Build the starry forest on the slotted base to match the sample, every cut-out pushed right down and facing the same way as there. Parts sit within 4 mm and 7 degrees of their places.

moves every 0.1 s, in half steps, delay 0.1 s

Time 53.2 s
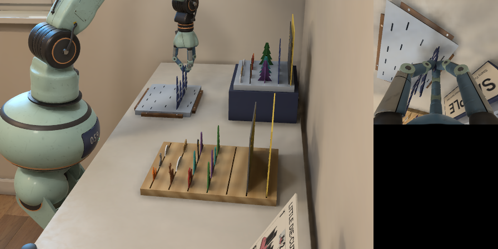C525 R495653699499600500598501483000t500491645i505504645m495504645e450535650

R500512500
R499512502
R499508502
hold
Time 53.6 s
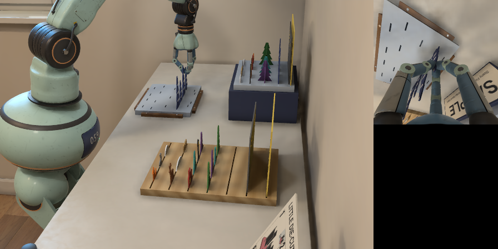C525 R495655699499600500598501483000t500491645i505504645m495504645e451536650

hold
R500506500
R500514500
R501514498
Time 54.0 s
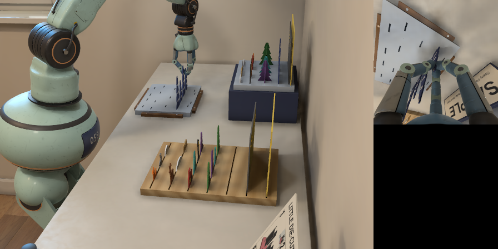C525 R495657699499600500598501483000t500491645i505504645m495504645e451537651

R501510498
R500506500
hold
hold
R500504500t500512494i486491490m514491490
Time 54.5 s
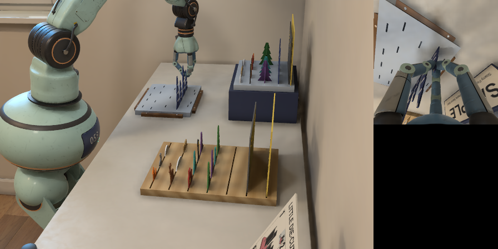C525 R495658699499600500598501483000t500491645i505504645m495504645e452538651

R501502498t500499500i499500500m501500500
Rt500498500i502501500m498501500
R500498500t500496500i503502500m497502500
R499480502t500492500i508504500m492504500
R497458500t500490500i508504501m492504501
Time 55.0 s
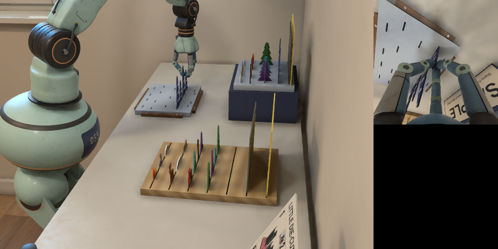C525 R495657699499600500598501483006t500487646i508506645m492506645e452538651

R500438494t500495500i507503501m493503501
R500428487i505502501m496502501
R503434469m497501500
R506446444
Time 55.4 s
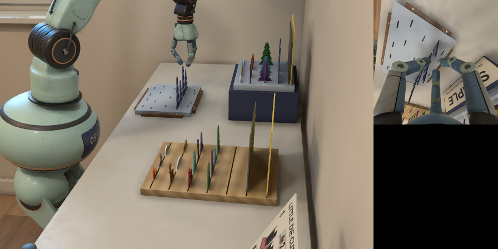C525 R495644697499600500599501483022t500480646i516510646m484510646e447532647

R507468416m499500500
R508486396
R508500390
R506510386
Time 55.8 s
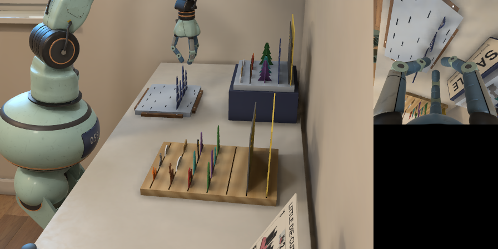C525 R497638677499600500598501483024t500480646i517510647m483510646e443524635

R505516390497502500500t500500501
R505518390
R503516389
R500514387
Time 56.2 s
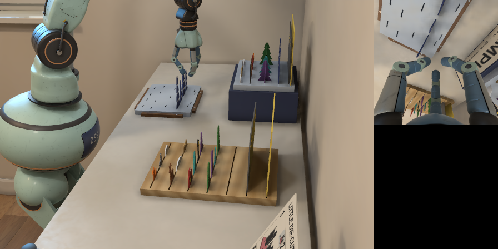C525 R497641653499600500598501482024t500480647i517510647m483510646e441520624

R500514389
R501514392498500499500
R498514392
R497516394
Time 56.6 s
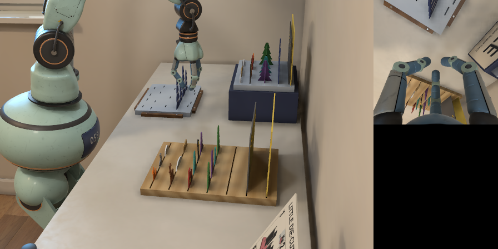C525 R497644628499600500598501482024t500480647i517510647m483510646e440519615

R494516391
R492514390
R494512391498502499500
R495514390
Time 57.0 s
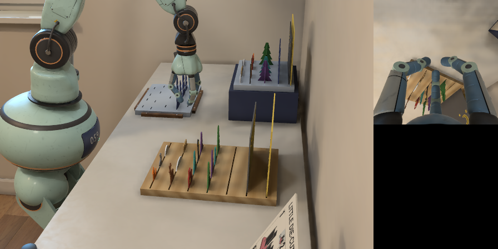C525 R496647605499600500598501482024t500480647i517510647m483510646e440518608

R493516388
R490516389
R490514389
R491512391
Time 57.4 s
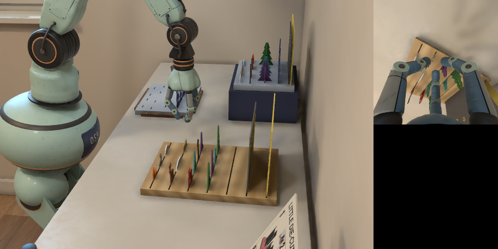C525 R494651580500600501598500481024t500480647i517510647m483510646e441520599

R491518394
R490524404
R490536423
R492542442
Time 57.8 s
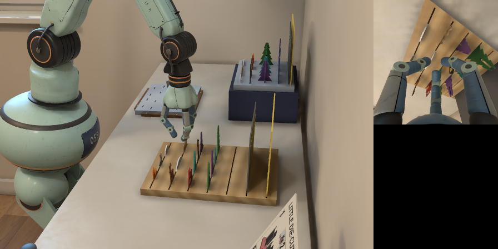C525 R491655558500600501598500481024t500480647i517510647m483510646e444524588

R496542465
R497534485
R500518497
R500506500
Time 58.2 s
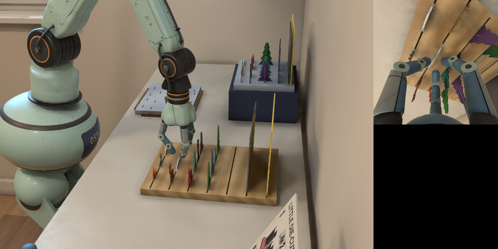C525 R490663552500600500598500481024t500480647i517510647m483510646e449529582

hold
hold
R500514497
R498528496501500498500
R498530496
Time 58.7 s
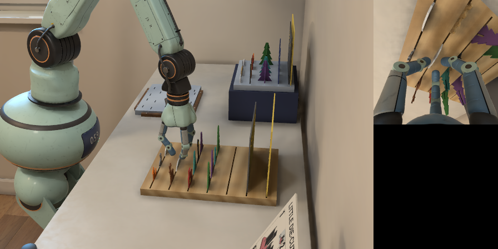C525 R490665552500600500598500481024t500480647i517510647m483510646e450530581

R500524497
R500514500
hold
hold
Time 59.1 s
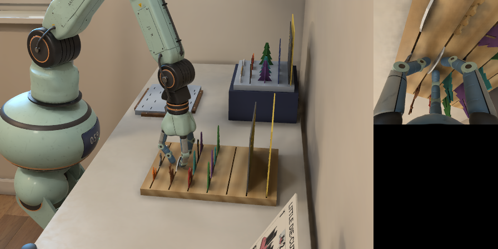C525 R490670551500600500598500481024t500480647i517510647m483510646e453533579

hold
Rt500506500i496497500m504498500
hold
Rt500506500i496497500m504498500
Rt500506500i495498500m504498500
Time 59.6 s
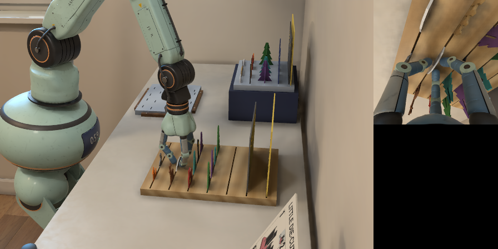C525 R490670551500600500598500481017t500484647i515508647m485509647e453533579

Rt500506500i495498500m504498500
Rt500506500i495498500m504497500
Rt500501499i495497500m504497500
Ri500499500m505497500
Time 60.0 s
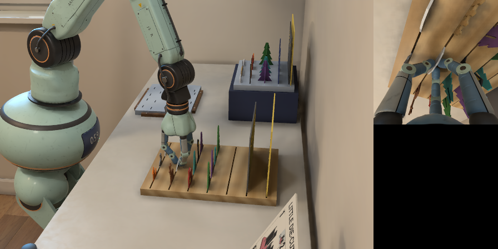C525 R490670551500600500598500481007t500490648i510506647m489507647e453533579

R500500500m505497499
R498498499t500508497i493495496m506496496
R498494499t500518491i481488487m515490488
R500490500t500525485i472483477m524484479
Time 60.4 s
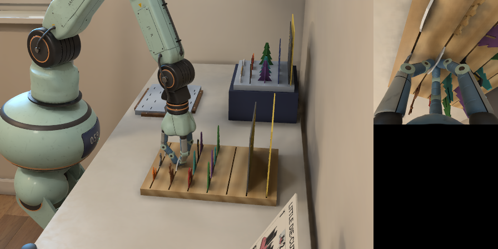C525 R490670551501600500598500481003t500489647i508505647m494505647e452533579

R500484500t500526482i472482475m526483476
R499480502t500525483m527483476
R497478500
R498480499
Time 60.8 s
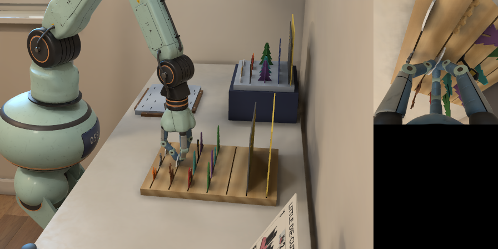C525 R489666551501600500598499481000t500492646i505505645m495505645e451531580

R500486500
R500494500
hold
hold
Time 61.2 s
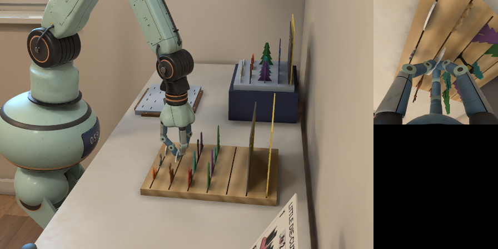C525 R489663551501600500598500481000t500492646i505505645m495505645e449529581

R499482507
R498468517
R494468540
R490476563
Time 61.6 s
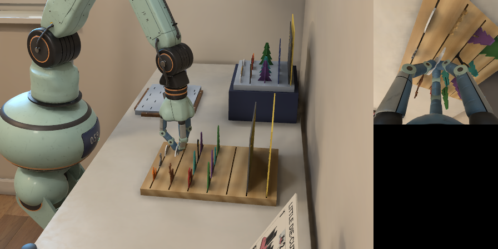C525 R489659554501600500598499481000t500492646i505505645m495505645e447527583

R485484588
R483492602
R482498606502500501500
R481500605
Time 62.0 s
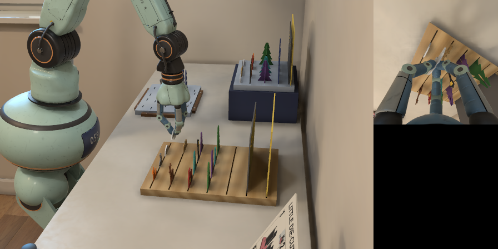C525 R486656574500600500598499481000t500492646i505505645m495505645e442521593

R479502601
R478502605
R479502606
R484500608
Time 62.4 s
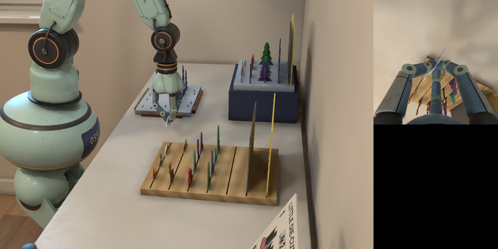C525 R481656596500600500598500481000t500492646i505505645m495505645e439518602

R486500605
R486498605503498503500
R485498606
R482500606
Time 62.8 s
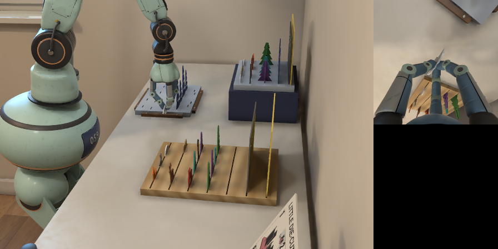C525 R478656619499600500598501482000t500492646i505505645m495505645e437517611

R482502606503500500500
R482502609
R481502608
R481504605
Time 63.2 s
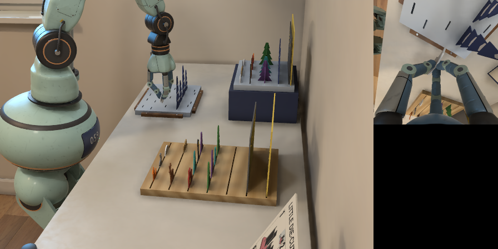C525 R474656643500600500598500482000t500492646i505505645m495505645e437518620

R481504605
R481504605
R481502608503498503500
R482502609
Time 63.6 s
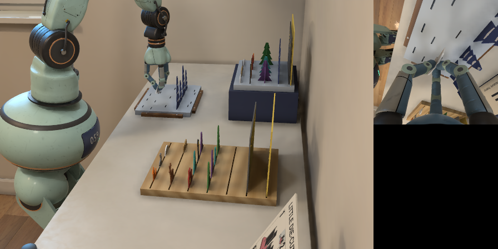C525 R470657665500600500598500482000t500492646i505505645m495505645e438520631

R482502609
R484502605
R485504600
R486510593
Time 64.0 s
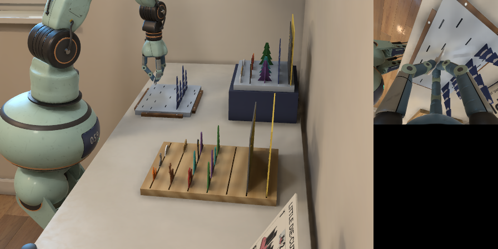C525 R466657689499600500598501483000t500492646i505505645m495505645e438524643

R488524575
R491534550503500500500
R495536527
R501530508
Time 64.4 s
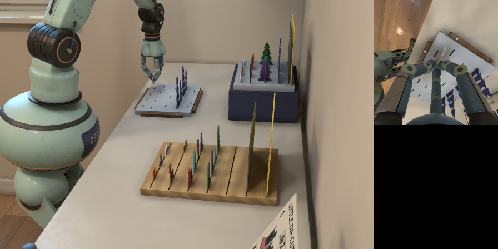C525 R463663703499600501598501483000t500492646i505505645m495505645e439531654

R502520501
hold
hold
hold
R500504500
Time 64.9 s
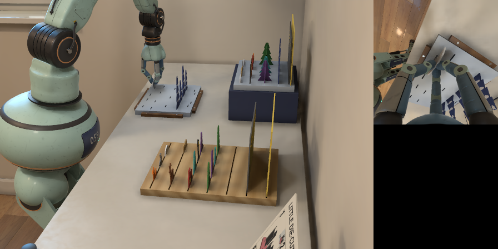C525 R463666704499600502598501483000t500492646i505505645m495505645e441533657

R500508500
R500510500
R500510500
hold
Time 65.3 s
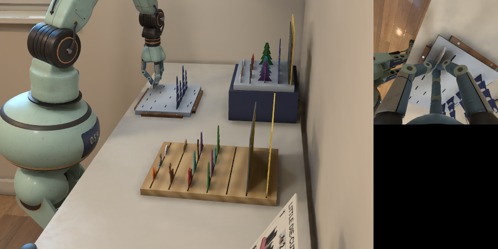C525 R463667704499600502598501483000t500492646i505505645m495505645e441534658

R500502500
hold
hold
R500508500
R500514500
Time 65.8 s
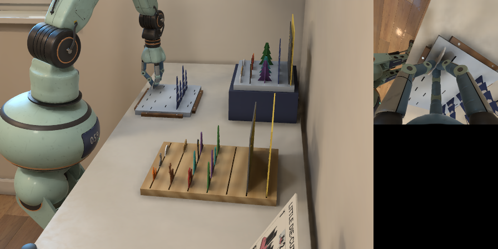C525 R463668704499600502598501483000t500492646i505505645m495505645e441534658

R500514500
R500510500
R500506500
hold
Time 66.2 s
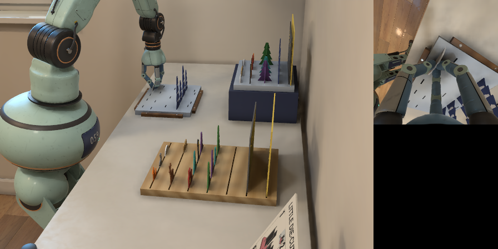C525 R463671704499600502598501483000t500492646i505505645m495505645e442536659

hold
Rt500513493i485490490m515491490
R500502500t500500501i499500500m501500500
Rt500498500i502501500m498501500
R500498500t500496499i503502499m497502499
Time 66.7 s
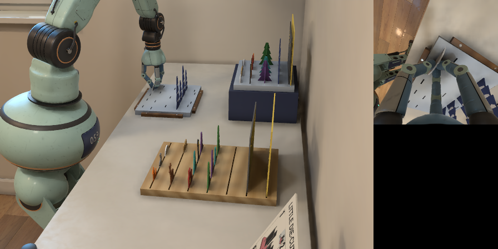C525 R463670704499600502598501483000t500491647i505505646m494505646e442536659

R500482500t500490499i509504500m492504500
R498464499t500489499i509504500m492503500
R499456486t500494500i508503501m493503501
R505456470m496501501
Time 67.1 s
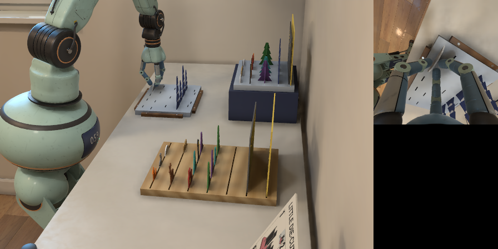C525 R463667704499600502598501483017t500481646i513509646m487509646e441533657

R509466447
R510478424499500502500
R514488407m499500500
R517494401497500500500
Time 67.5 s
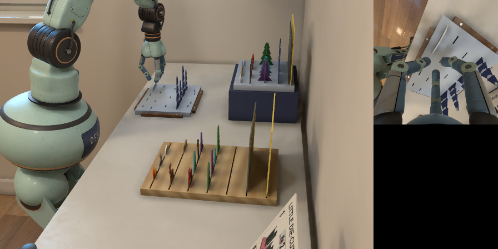C525 R465659692499600502598502483023t500480646i516510646m484510647e439526647

R516498395
R512500397497500500500
R512500394494502500500
R514498395
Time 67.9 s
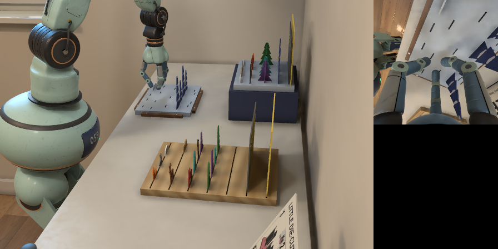C525 R468658670498600501598502483024t500480646i517510646m483510646e439522635

R515496397
R514494398496500499500
R514496398
R515498400496500499500
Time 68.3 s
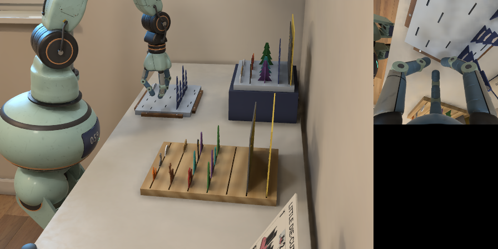C525 R471658647498600499598501482024t500480646i517510646m483510646e438518624

R517500398494500500500
R517500398
R514498395496500499500
R512498394496502499500
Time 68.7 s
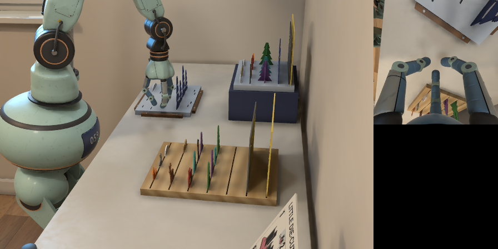C525 R474658624498600498598501482024t500480646i517510646m483510646e437517614

R515498391494502500500
R516500392494500500500
R518498391
R516498392496500499500
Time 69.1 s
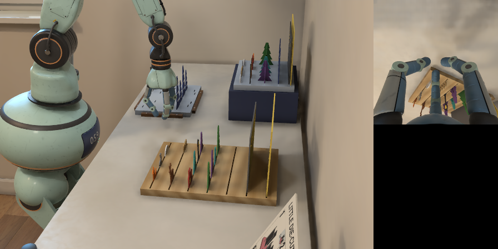C525 R476657601498600496598501481024t500480646i517510646m483510646e438517606

R514500398
R513502405
R511512420
R511522438496500499500
